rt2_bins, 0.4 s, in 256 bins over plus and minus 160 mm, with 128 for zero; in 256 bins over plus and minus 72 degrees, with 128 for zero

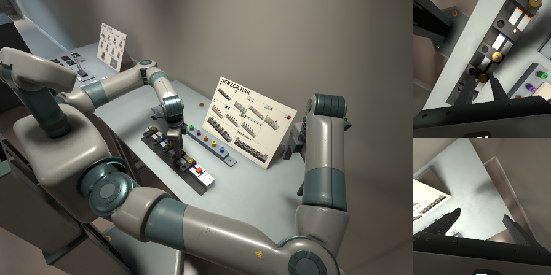R 525 -499 244, 0 0 -100, -65 -76 0, 128. L 402 -38 79, 0 0 -100, 76 65 0, 40. Base. Camera 52 -587 814, 49 51 -71, 71 -70 -1

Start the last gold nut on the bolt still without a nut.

0 128 128 128 128 128 128 0 129 128 138 128 128 128 175 128 128 128
